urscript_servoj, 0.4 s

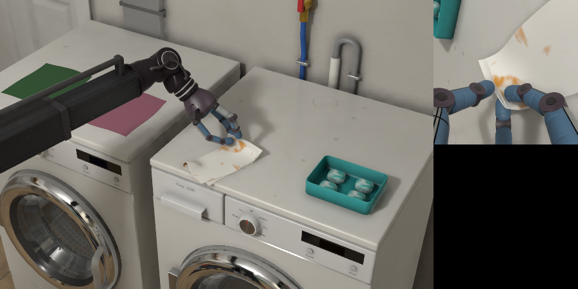R joints 57 220 185 -41 -72 -95, 419 -857 893, -37 -60 -71, 57 46 -68, 11, tips 0 -23 147, 8 2 145, -9 1 145. Torso joints 589. Camera -920 -501 1867, 79 -19 -58, -24 -97 -1
servoj([0.9965, 0.220, 0.185, -0.7237, -1.2645, -1.6528])
rq_move(236)
set_thumb([0.000, -0.023, 0.147])
set_index([0.008, 0.002, 0.145])
set_middle([-0.009, 0.001, 0.145])
set_torso([0.589])

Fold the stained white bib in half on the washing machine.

servoj([0.9895, 0.250, 0.215, -0.6923, -1.2415, -1.9167])
rq_move(255)
set_thumb([0.000, -0.022, 0.146])
set_index([0.002, 0.001, 0.143])
set_middle([-0.002, 0.001, 0.143])
